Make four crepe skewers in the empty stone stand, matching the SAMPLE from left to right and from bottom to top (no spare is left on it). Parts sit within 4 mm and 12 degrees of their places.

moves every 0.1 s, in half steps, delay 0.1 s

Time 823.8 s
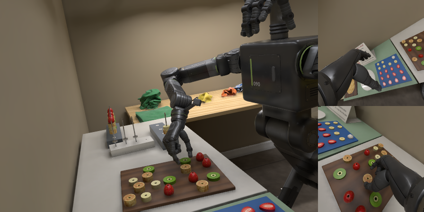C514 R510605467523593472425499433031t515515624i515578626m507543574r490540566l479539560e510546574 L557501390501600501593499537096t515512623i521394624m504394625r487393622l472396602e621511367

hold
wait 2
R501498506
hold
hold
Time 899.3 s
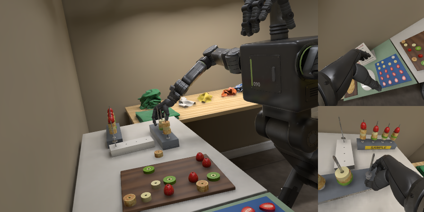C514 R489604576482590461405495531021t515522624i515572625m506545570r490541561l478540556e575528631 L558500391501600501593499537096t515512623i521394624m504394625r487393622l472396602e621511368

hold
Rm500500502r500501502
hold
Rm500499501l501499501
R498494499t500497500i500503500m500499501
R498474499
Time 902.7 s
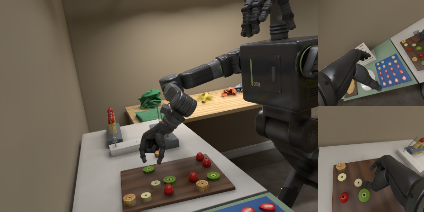C514 R481599453481593468411498546026t515518624i515575625m507543574r490540566l479539560e508550537 L557501390501600501593499537096t515512623i521394624m504394625r487393622l472396602e621511368

R506522472
R504510488
R503502500
hold
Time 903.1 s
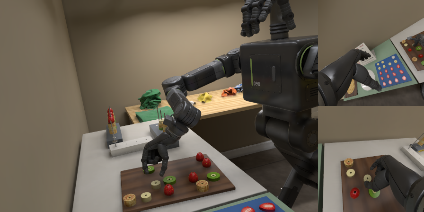C514 R483605446481593468412498547026t515518624i515575625m507543574r490540566l479539560e510552529 L557501390501600501593499537096t515512623i521394624m504394625r487393622l472396602e621511367

hold
hold
hold
R502496504
R504496505
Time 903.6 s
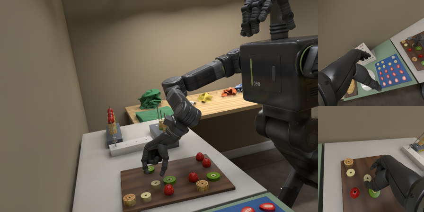C514 R483605446481593468411498546026t515518624i515575625m507543574r490540566l479539560e510552529 L557501390501600501593499537096t515512623i521394624m504394625r487393622l472396602e621511367

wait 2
R500498503
hold
R500504503
R500518503
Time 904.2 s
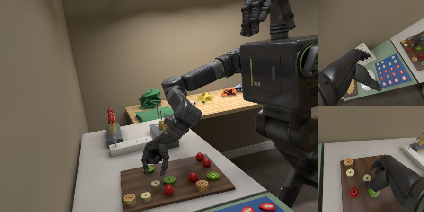C514 R483605446481593468411498546026t515518624i515575625m507543574r490540566l479539560e510552530 L557501390501600501593499537096t515512623i521394624m504394625r487393622l472396602e621511367

R500530503
R500536503
R502534501
R500526503
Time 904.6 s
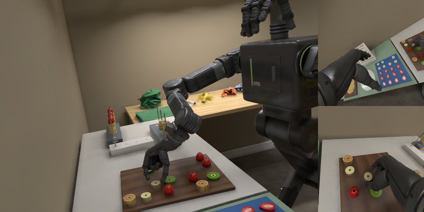C514 R483612446481593468411498547026t515518624i515575625m507543574r490540566l479539560e511554529 L557501390501600501593499537096t515512623i521394624m504394625r487393622l472396602e621511367

R500514503t500506500i500495500
R500506503t500511500i500490500
Rt500512500i500488500
Rt500503499i500496499
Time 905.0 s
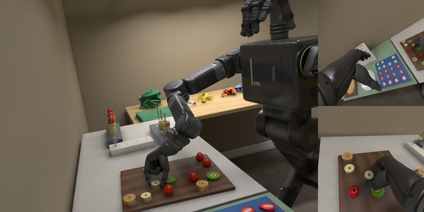C514 R483615446481593468411498546015t515526624i515569626m507543574r490540566l479539560e512556529 L557501390501600501593499537096t515512623i521394624m504394625r487393622l472396602e621511367

Rt500507498i501493498m500500498r500501498l500500498
Rt501511497i502490497m500500497r500500497
Rm500500497r500500497l501500497
Ri501489498m500500497r500500497
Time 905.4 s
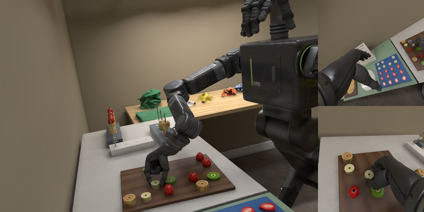C514 R483615446481593468411498546013t515527624i515567625m507543572r490540563l479539558e512556529 L557501390501600501593499537096t515512623i521394624m504394625r487393622l472396602e621511367

Rm500500497r500500497l501501497
R502488504m500500497r500500497
R500468510m500500497r500500497l500500498
R496448525i502490497m500500497r500501497l500500498
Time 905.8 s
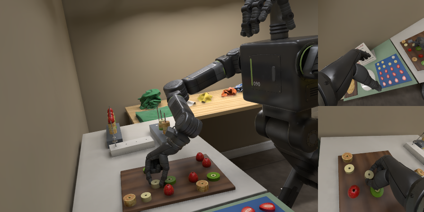C514 R483614447481593468411498547013t515527624i515567626m507544568r490540560l479540554e511556529 L557501390501600501593499537096t515512623i521394624m504394625r487393622l472396602e621511367

R491434548
R488434571500498500500t502511497m500500497l500501498
R486436587500496500500r499501498
R487446593
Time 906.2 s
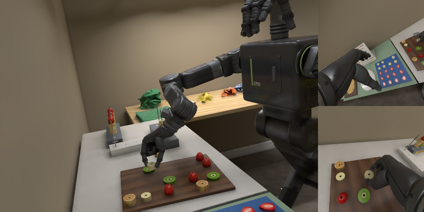C514 R481600458481593468411498546013t515527624i516567625m507544564r490541557l479540552e508549539 L557501390501600501593499537096t515512623i521394624m504394625r487393622l472396602e621511368

R489452597500496500500m500501499r500501499l500501499
R491456597500496500500
R493460601501496498500
R495462602501496498500
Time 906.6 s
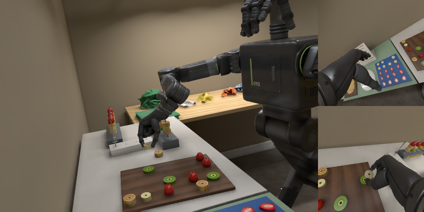C514 R478592476481593467410498544013t515527624i516567625m507544563r490542556l478541551e506543561 L557501390501600501593499537096t515512623i521394624m504394625r487393622l472396602e621511367

R495466605500496500500
R498468604500496500500
R501468604500496500500
R502470602500496500500
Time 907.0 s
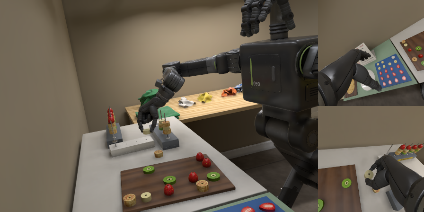C514 R477583501483593467409498540014t515527624i516567625m507544563r490542556l478541551e512538584 L557501390501600501593499537096t515512623i521394624m504394625r487393622l472396602e621511367

R505474602501496498500
R505476602500496500500
R507478603500496500500
R510480606500496500500
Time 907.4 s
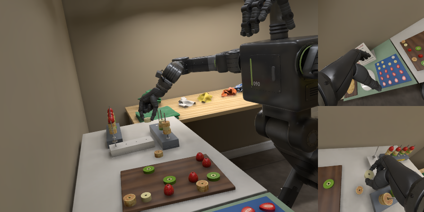C514 R478578523484593466407498538014t515527624i516567625m507544563r490542556l478541551e526535605 L557500391501600501593499537096t515512623i521394624m504394625r487393622l472396602e621511367

R513480608500496500500
R515484605501496498500
R518488602501496498500
R519490603500496500500
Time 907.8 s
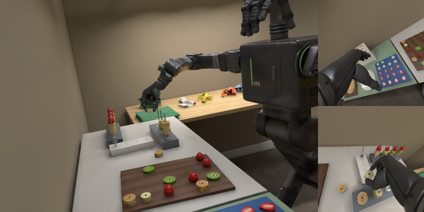C514 R481575546485593466406498535014t515527624i516567625m507544563r490542556l478541551e547533621 L558500391501600501593499537096t515512623i521394624m504394625r487393622l472396602e621511367

R521492601500496500500
R519494593500496500500e598500530
R518498579e582502518
R513500563500498500500
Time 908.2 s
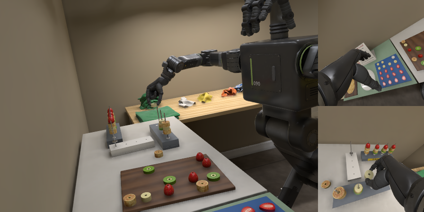C514 R486573566486593465405498532014t515527624i516567625m507544563r490542556l478541551e569531630 L558500391501600501593499537096t515512623i521394624m504394625r487393622l472396602e621511367

R509502544
R505498524
R501500508
hold
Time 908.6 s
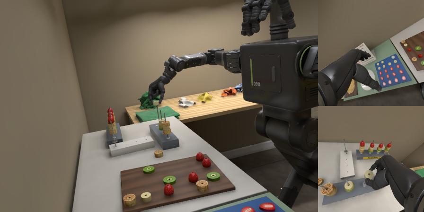C514 R488574575486593465405498531014t515527624i516567625m507544563r490542556l478541551e580531632 L558500391501600501593499537096t515512623i521394624m504394625r487393622l472396602e621511368

hold
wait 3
R498500496500498500500
R496500495
R498500496
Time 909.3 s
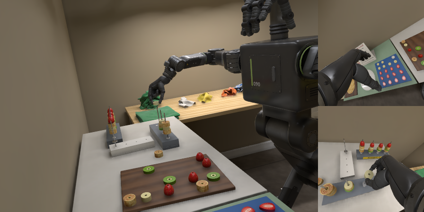C514 R488574575486593465405498531014t515527624i516567625m507544563r490542556l478541551e580530632 L558500391501600501593499537096t515512623i521394624m504394625r487393622l472396602e621511368

hold
hold
R498500499
R500504497
R501508498
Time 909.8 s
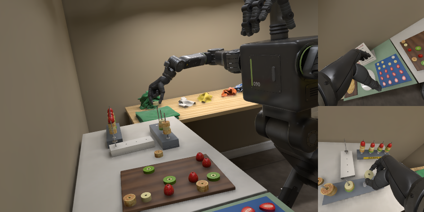C514 R487574575486593465405498531014t515527624i516567625m507544563r490542556l478541551e579530632 L558500391501600501593499537096t515512623i521394624m504394625r487393622l472396602e621511368

R501510498
R501510498
R500510497
R498508499
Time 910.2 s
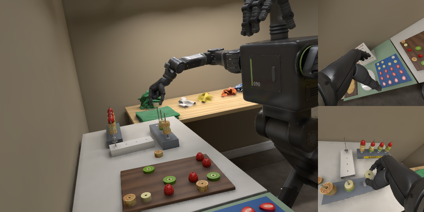C514 R488576574487593465405498531014t515527624i516567625m507544563r490542556l478541551e580530632 L558500391501600501593499537096t515512623i521394624m504394625r487393622l472396602e621511368

hold
hold
hold
R500516500
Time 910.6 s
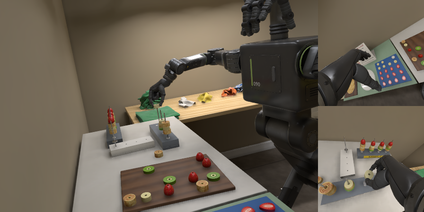C514 R488577575487593465405498531014t515527624i516567625m507544563r490542556l478541551e580530632 L558500391501600501593499537096t515512623i521394624m504394625r487393622l472396602e621511368

R502534501
R502556504
R504572505
R504576505
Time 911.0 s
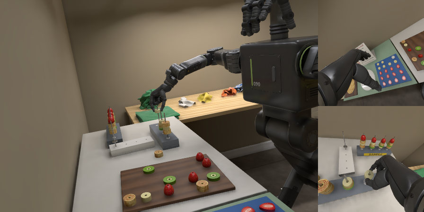C514 R488587575487593465405498531014t515527624i516567625m507544563r490542556l478541551e580530632 L558500391501600501593499537096t515512623i521394624m504394625r487393622l472396602e621511368

R502570504e490512500
R500552500e490514500
R498532499t501507499i501492498r499501500e488504499
R500514497t500502500i500497500r500501500
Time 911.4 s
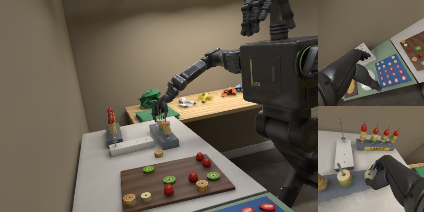C514 R489600576487593465405498530014t515527624i516567625m507544563r490542556l478541551e577531631 L558500391501600501593499537096t515512623i521394624m504394625r487393622l472396602e621511368

R500504497t500499500i500501500r500499500
Ri500501500r500499500
Rt500499500i500502500
Rt500498500i500502500
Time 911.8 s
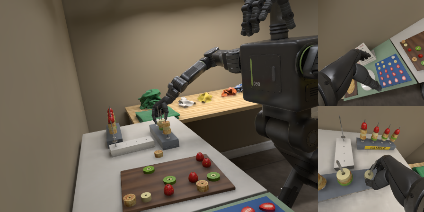C514 R489601576486593465405498531016t515525624i515569625m507544563r490542556l478541551e576531631 L558500391501600501593499537096t515512623i521394624m504394625r487393622l472396602e621511367

Rt500495500i500505500m500500502r500500501l500499501
Rt500495500m500499506r500498503l501497503
Rm500498507r500499506l500498505
R500494500t500498500m499499507
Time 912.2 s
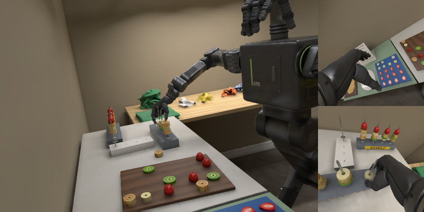C514 R489601576487593465405498531023t515521624i515574626m507544567r490540558l479539553e576531631 L558500391501600501593499537096t515512623i521394624m504394625r487393622l472396602e621511367

R500476500t500493500i500506500m499500505r500500503l500500502
R498452499t500492500i500507500r500500502l500501503
R496424495m500501502r500500502
R496404489r500500502l501500502
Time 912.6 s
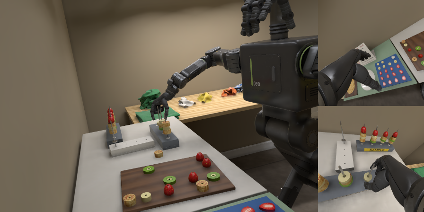C514 R489594576486593465405498531033t515514624i515580626m506543573r490540563l478539557e578530631 L558500391501600501593499537096t515512623i521394624m504394625r487393622l472396602e621511367

R495400471500496500500r500500502l501500501e496504499
R492410448500492500500r500500502e468512496
R487432425500488500500l500500501
R483456407500486500500
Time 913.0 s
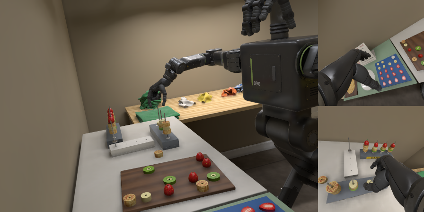C514 R488574568487593465404497527035t515512624i515581626m506544574r490540566l479540559e577531631 L558500391501600501593499537096t515512623i521394624m504394625r487393622l472396602e621511367

R483482397500484497500
R483496391498484499500
R484512392500484500500
R486522396500484500500
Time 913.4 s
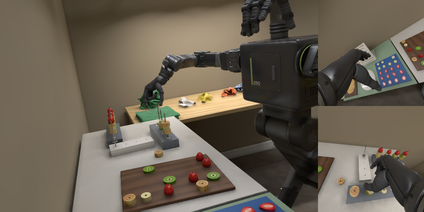C514 R484571546492593463401498516035t515512624i515581626m506544574r490540566l478539560e558531627 L558500391501600501593499537096t515512623i521394624m504394625r487393622l472396602e621511367

R485528398500486500500
R485532398499486502500
R487536402499484502500
R489540403500484500500
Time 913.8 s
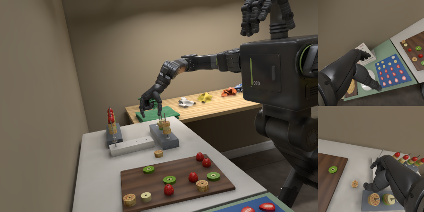C514 R482578524496593463400498505035t515512624i515581626m506544574r490540566l478539560e539533616 L558500391501600501593499537096t515512623i521394624m504394625r487393622l472396602e621511367

R487544405500486500500
R486548406500486500500
R486550406499486502500
R488552407499486502500
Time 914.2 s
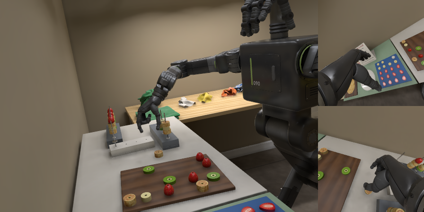C514 R479588504501593463400499493035t515512624i515581626m506544574r490540566l478539560e524539602 L558500391501600501593499537096t515512623i521394624m504394625r487393622l472396602e621511367

R487552412499488502500e456528426
R487550415499488502500e462524425
R490544427500490500500
R492536441500490500500
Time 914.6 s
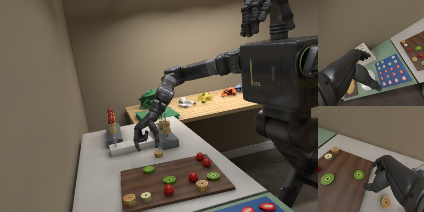C514 R476599485505593463401498484035t515512624i515581626m506544574r490540566l478539560e514545586 L557501390501600501593499537096t515512623i521394624m504394625r487393622l472396602e621511367

R494528458
R497518475499496502500
R500508487
hold
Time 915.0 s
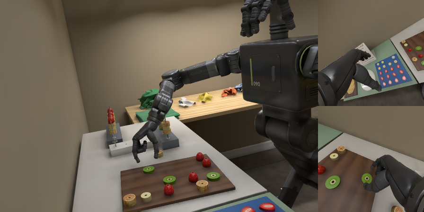C514 R475605476506593463402499479035t515512624i515581626m506544574r490540566l478539560e511549576 L557501390501600501593499537096t515512623i521394624m504394625r487393622l472396602e621511367

hold
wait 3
R504496505
R502496507
hold
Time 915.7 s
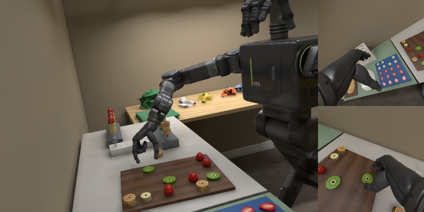C514 R475605476506593463402498479035t515512624i515581626m506544574r490540566l478539560e511549576 L557501390501600501593499537096t515512623i521394624m504394625r487393622l472396602e621511367

hold
hold
R502514501
R502528501
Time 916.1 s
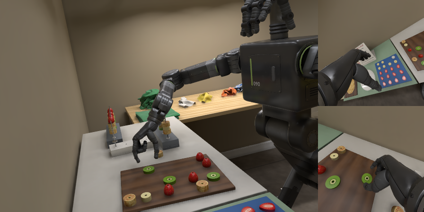C514 R475605476506593463402498479035t515512624i515581626m506544574r490540566l478539560e511549576 L557501390501600501593499537096t515512623i521394624m504394625r487393622l472396602e621511367

R502536501
R502536501
R502528501
R502518501t500503500i500497500
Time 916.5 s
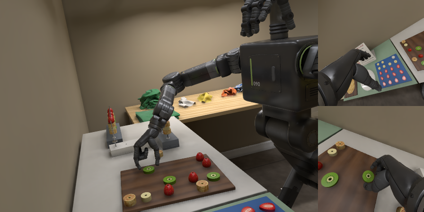C514 R475613476506593463402498479035t515512624i515581626m506544574r490540566l478539560e512552575 L557501390501600501593499537096t515512623i521394624m504394625r487393622l472396602e621511367

R502508501t500509500i500492500
R502502501t500512500i500488500
Rt500502500i500498500
Rt500505499i500494499m500500499r500500499l500500499
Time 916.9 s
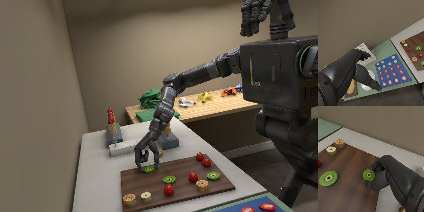C514 R475615476506593463402498479023t515520624i515573626m506544574r490540566l478539560e512554575 L557501390501600501593499537096t515512623i521394624m504394625r487393622l472396602e621511367

Rt501509499i501490498m500500497r500500497l501500497
Rt501511498i501489498
Rt501512498i501489498m500500497r500500497l501501497
Ri501488498m500500497r500500497
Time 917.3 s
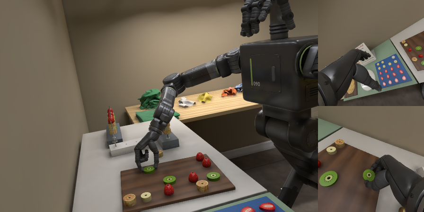C514 R475615476506593463402498479022t515521624i515572625m506544572r490540564l479539557e512554575 L557501390501600501593499537096t515512623i521394624m504394625r487393622l472396602e621511367

R500496503m500500497r500500497l500500498
R501478506m500500497r500500497l500500498
R503454512500502500500
R506434532500504500500m500500497r500501497l500501498
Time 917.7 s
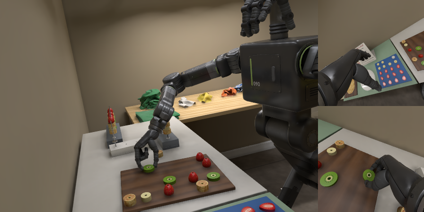C514 R475614477506593463402498479022t515521624i515572626m506544568r490540560l479540554e512553576 L557501390501600501593499537096t515512623i521394624m504394625r487393622l472396602e621511367

R507426556500508500500
R510426576500510500500t500512498m500500497l500501498
R512434583500512500500m500501498r499501499
R513440588500512500500
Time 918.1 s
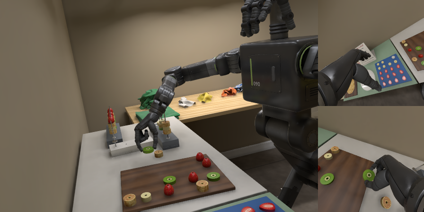C514 R477597489503593463401498486022t515521624i515572626m506544564r490541557l478541552e515546586 L557501390501600501593499537096t515512623i521394624m504394625r487393622l472396602e621511367

R514444591500512500500
R515450592501514498500m500500499r500501499
R514452594501514498500
R514456594500514500500
